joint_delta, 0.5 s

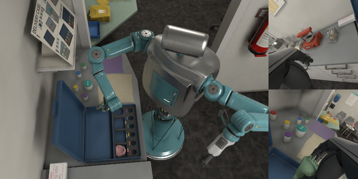R joints 96 24 -117 101 -86 103 31, 393 -222 108, 16 -15 -98, -65 -76 0, 50, tips 15 13 124, 20 80 125, 4 77 125. L joints 65 104 -22 124 102 -85 28, 329 415 419, 0 0 -100, -100 0 0, 96, tips 15 12 123, 21 -106 124, 4 -106 125. Torso joints 381. Base. Camera 827 399 1454, -40 -36 -84, -71 70 4

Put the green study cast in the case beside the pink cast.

R467320520292553508482485t503533492i500478496m500488497 L501501499500501501499500
